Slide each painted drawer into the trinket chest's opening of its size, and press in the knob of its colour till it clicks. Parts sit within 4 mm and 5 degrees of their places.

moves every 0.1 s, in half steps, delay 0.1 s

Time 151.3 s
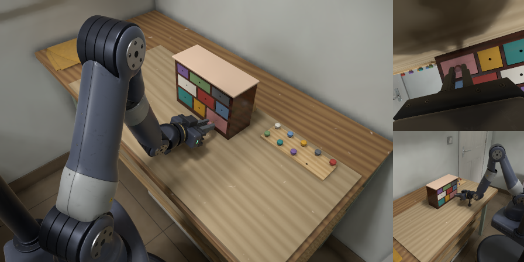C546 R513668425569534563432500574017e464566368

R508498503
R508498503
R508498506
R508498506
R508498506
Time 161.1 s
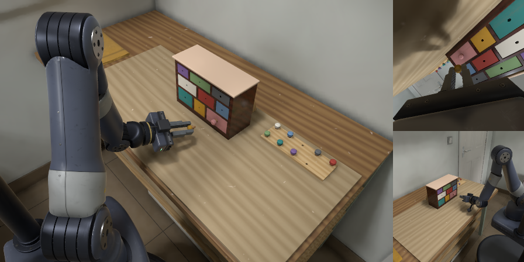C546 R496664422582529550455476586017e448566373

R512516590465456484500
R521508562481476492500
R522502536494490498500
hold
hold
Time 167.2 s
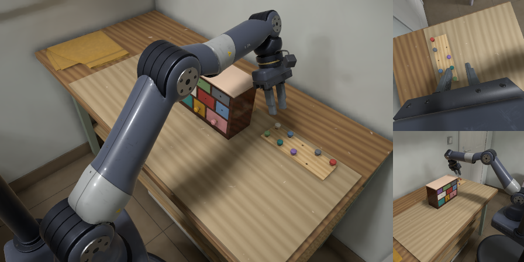C546 R562643410521591464418496442034e494584370

R536606507513520502500
R522590500
R511570495
R503542495
R501516498
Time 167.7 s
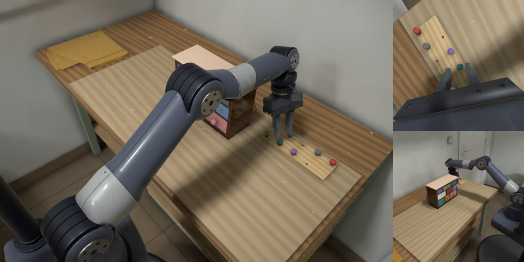C546 R569667412515594469411499454034e501594373

hold
R499498497
hold
hold
hold
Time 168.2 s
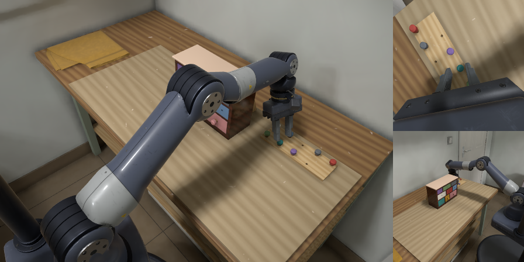C546 R569669412515594470411499454034e501594373

hold
R496506499501500498500
R493516500
R496524499
R497528498
R498520499
R498510499
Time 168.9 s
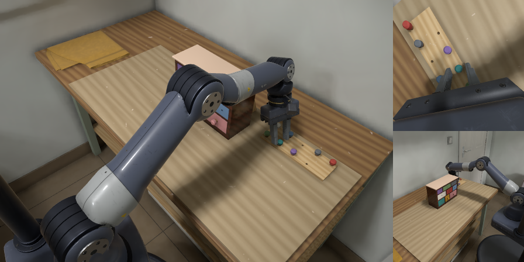C546 R569674412516594470411500454034e501595373

hold
hold
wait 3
R499500497500500500466
hold
hold
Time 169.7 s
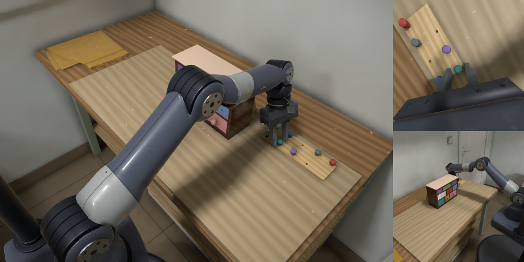C546 R568675412516594470411500454024e501595374

hold
hold
hold
R498492499
R498482499
R498464496
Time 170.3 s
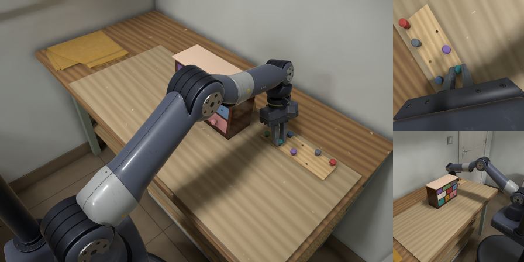C546 R568674412516594470411500454017e501594373

R499446494
R494420487498498499500
R482394473497496501500
R467380466489480498500
R455384463477456499500
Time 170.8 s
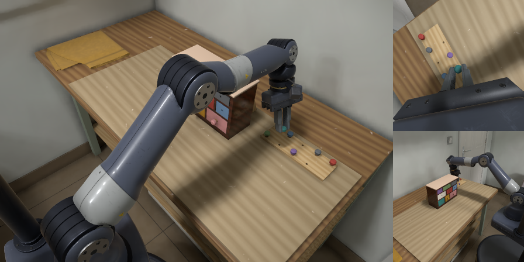C546 R565651407519593468415499448017e494582368

R445396468465438498500
R437412475457426500500
R431432485452422499500
R428448496451422501500
R425460505447422503500
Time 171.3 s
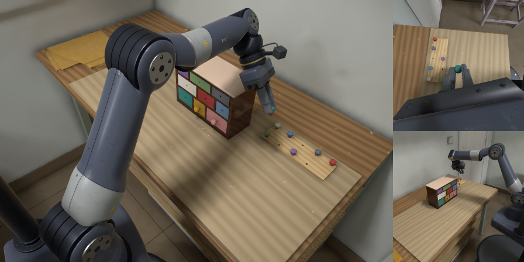C546 R548629402546577456464471411017e473564361

R425470512447424503500
R425480519446426502500
R425490527445426504500
R425500534443428503500
R428506536442430500500
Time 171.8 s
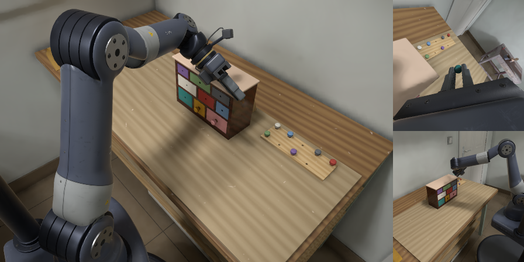C546 R525625409577555466528424441017e457557357

R428514539439430498500
R427522541439432498500
R428530543437434497500
R430536544437434494500
R433542547438436492500
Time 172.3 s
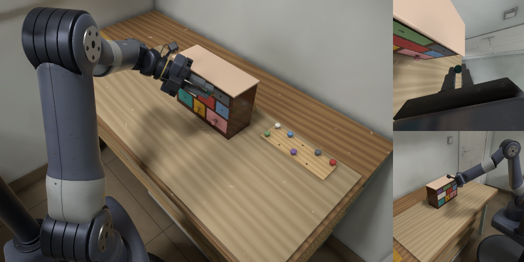C546 R508632420592539491540409509017e447557359

R435546548436436491500
R439550548437436487500
R441554549436436484500
R445560550437438482500
R451566552437438479500
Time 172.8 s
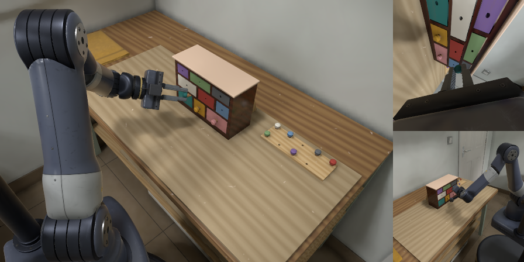C546 R490646434592531526502433574017e440562367

R458568552439436476500
R468568551440436474500
R483564551444440472500
R498558549448444473500
R513542545461456479500
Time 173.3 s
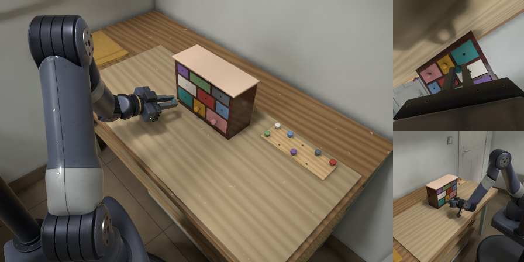C546 R483664448575533557444487582017e441569377

R523522537477472487500
R522506524490486493500
R513500509
hold
hold
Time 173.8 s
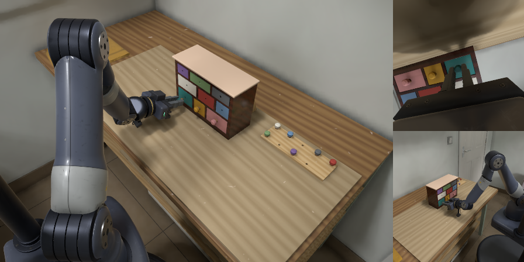C546 R487668454569535563433500574017e445572380

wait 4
R502498501
R503496502
R505496503
R507498504
R508498506
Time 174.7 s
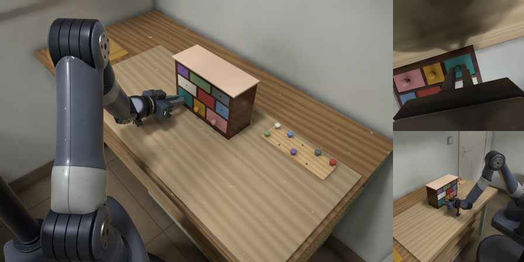C546 R488667455569534563433500574017e446572380

R509498504
R508498506
R508498506
R510500507
hold
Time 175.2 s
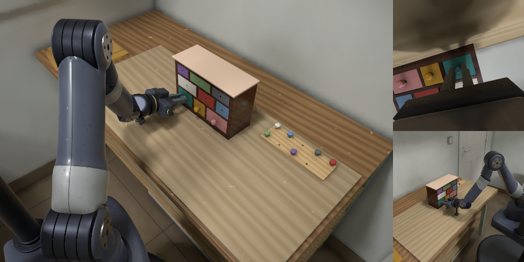C546 R490668457569535563433500574017e447572380

hold
hold
R501498498500500500500
hold
R501500498
hold
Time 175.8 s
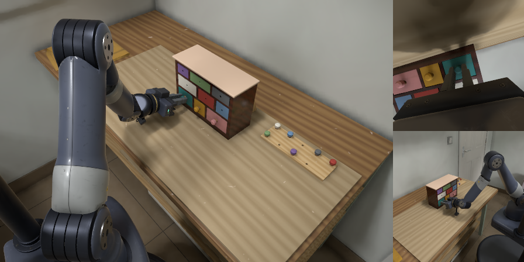C546 R490667457569535563433500574017e447572380

hold
R501498498
hold
hold
R501498498500500500517
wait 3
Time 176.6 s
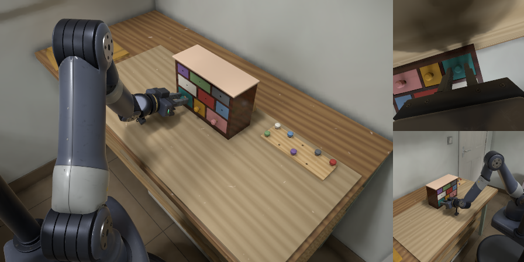C546 R490667457569535563433500574034e447572380

R498498496
R490492479503506502500
R479480455508514506500
R489454433519528515500
R509428417528542523500
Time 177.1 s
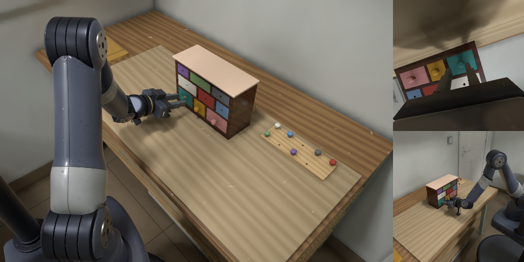C546 R487663449574535558441491580034e444568375

R531410410533552527500
R545404410534556528500
R555406414537558527500
R559412422538558526500
R565418428541560525500
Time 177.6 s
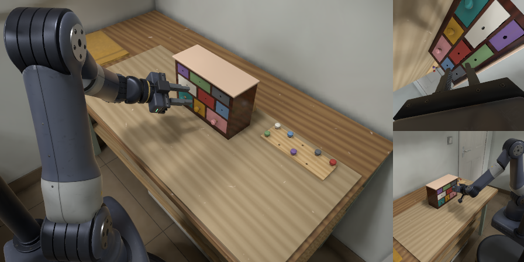C546 R499639426587541529492454588034e445554351

R571418430544562527500
R578428434547564527500
R583440437550566526500
R588456448551568524500
R594470457549568523500
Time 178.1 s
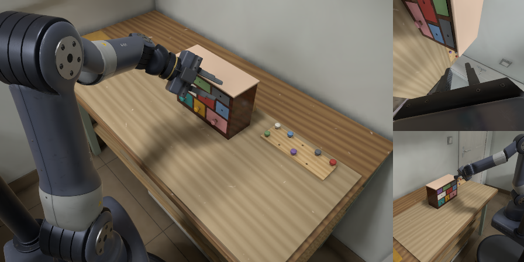C546 R523621409581559496556427539034e449550338

R594488467550568522500
R593500476553568521500
R593514487554568519500
R596530497554568519500
R592550506553566518500
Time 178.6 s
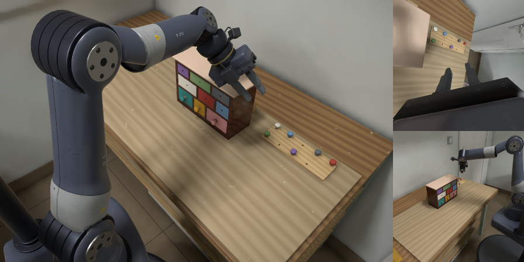C546 R547623405561578485571438468034e464555347

R587564514551562517500
R582576526549558516500
R579584533547554517500
R575594538545550516500
R570600539542546513500
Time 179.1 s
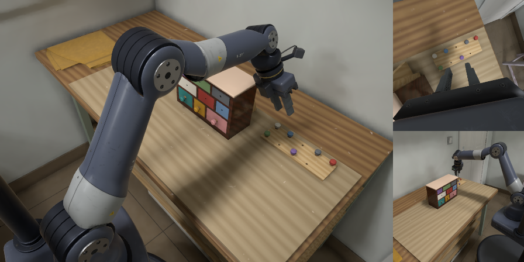C546 R569645413540591495544476414034e486570359

R557598538537540510500
R544596534532534509500
R528576523520520506500
R511554512509508501500
R501528506
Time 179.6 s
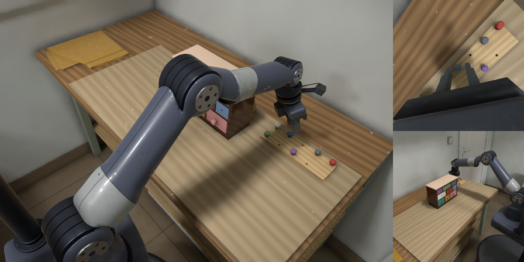C546 R580668420533594507521500402034e499584365

hold
R498500499500498500500
hold
hold
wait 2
R494506498
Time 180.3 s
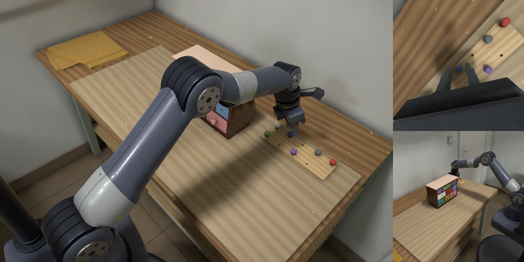C546 R580669421534594507521500402034e499585365

R491514499
R492520497
R495524497
R497520498
R498510499
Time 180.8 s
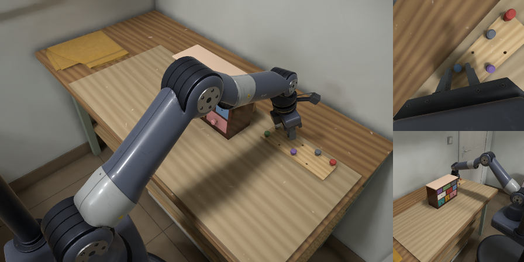C546 R578675421534594507521500402034e499585366

R498502499
hold
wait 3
R499498497502500501466
hold
hold
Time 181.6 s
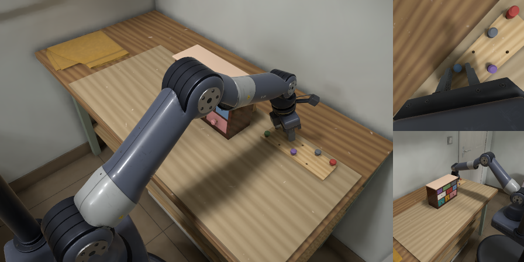C546 R578675421533594508521501402029e500586366

hold
hold
hold
R500494500
R498484499
R496466495497498498500
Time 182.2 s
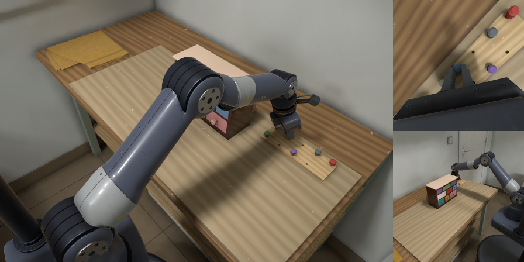C546 R578674421533594508521501402018e499585366

R491448489493494496500
R479432477482484491500
R462414460468472486500
R445404446457464481500
R432406436451458479500
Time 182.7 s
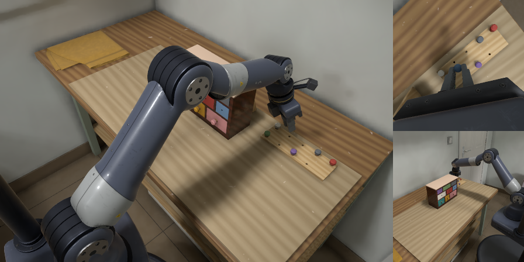C546 R572657414541591498536482408018e488572361

R425416436447454479500
R420420437445450478500
R418430443445448478500
R417438447442444478500
R418448453438442478500
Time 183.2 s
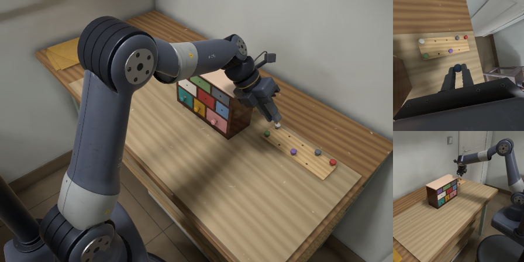C546 R551636398565574481560435453018e464555347

R421462460438440478500
R425474472438438478500
R429482484438436478500
R435492497438434478500
R441502509438434478500
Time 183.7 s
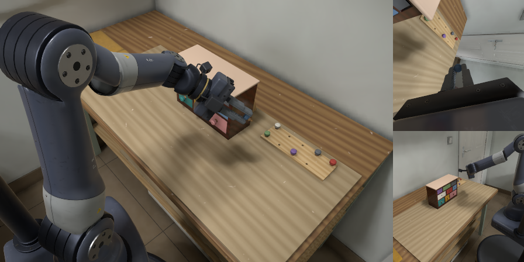C546 R531628391588547492547418533018e450549333

R447514518440434479500
R453522527441434477500
R457534536442432476500
R462546547443432477500
R469556557446434476500
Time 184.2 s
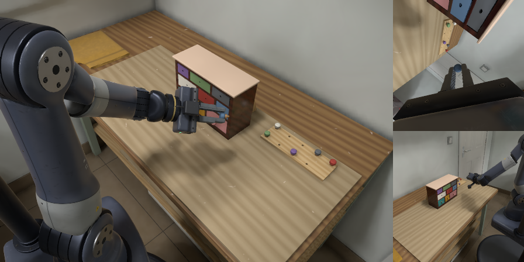C546 R517634398591531528491450586018e448549333

R478564565449434476500
R491564568452438478500
R503558567458444479500
R513542559471460486500
R521524545487478494500
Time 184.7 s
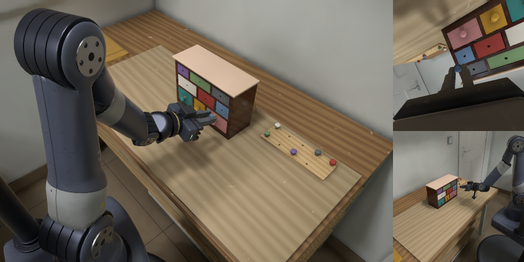C546 R514650416572534560437496578018e457554349

R520510528497492498500
hold
R503498502
hold
hold
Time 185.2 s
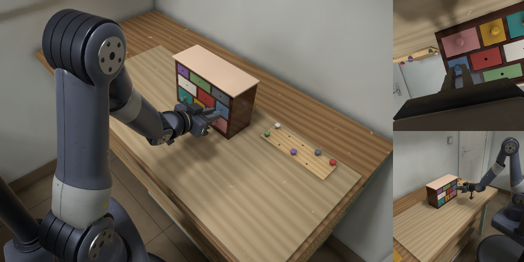C546 R517652421569534563433500574018e460556352

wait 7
R503500499500498500500
R506500499500496500500
R508500503500496500500
R508500506
R508500506
